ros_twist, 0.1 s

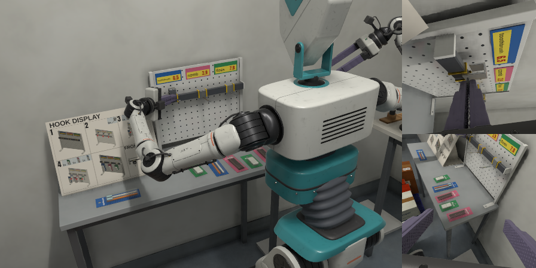R 288 -336 397, 53 58 -63, 76 -65 4, 128. L 660 205 283, 52 -84 -16, 7 -15 99, 4. Base. Camera -649 733 804, 80 -40 -45, -47 -88 -6

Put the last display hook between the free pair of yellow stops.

right_twist: {linear: {x: 0.000, y: 0.000, z: 0.000}, angular: {x: 0.00, y: 0.00, z: 0.00}}
right_gripper: {position: 0.128}
left_twist: {linear: {x: 0.003, y: -0.004, z: -0.024}, angular: {x: 0.00, y: 0.00, z: 0.00}}
left_gripper: {position: 0.000}
cmd_vel: {linear: {x: 0.000, y: 0.000}, angular: {z: 0.00}}
